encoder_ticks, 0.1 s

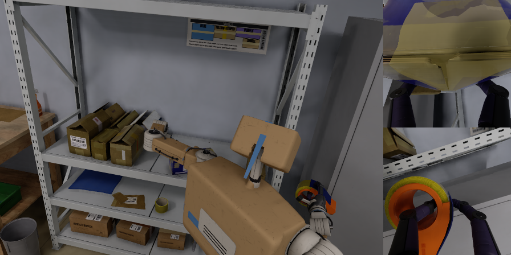R joints 20 11 -41 127 -2 -39 40, 446 17 246, 75 66 7, 16 -29 94, 20, tips 0 -23 146, 0 14 146. L joints 90 118 -96 71 -57 41 -51, 213 696 89, 68 -19 -70, 27 96 0, 95, tips 0 57 146, 0 -54 147. Torso joints 488. Base. Camera -600 -496 976, 52 74 -43, 84 -54 7
2274,2175,1579,3493,2029,1604,2508,20,0,-23,146,0,14,146,3074,3386,959,2861,1398,2515,1468,95,0,57,146,0,-54,147,488,0,0,2048

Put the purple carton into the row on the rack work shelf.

2274,2175,1579,3493,2029,1604,2507,5,0,5,133,0,-24,123,3067,3388,973,2865,1392,2515,1471,80,0,32,146,0,-17,143,488,0,0,2048
